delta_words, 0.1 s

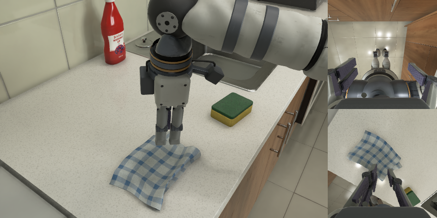R 7 354 419, -3 99 13, -11 -13 99, 27. L 495 239 163, 0 100 0, -82 0 58, 120. Camera 456, 0 59 81, 100 0 0

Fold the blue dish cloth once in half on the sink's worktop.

R left 8 down 1 away 14 tipnear 2 cw 10 L right 0 tipaway 0
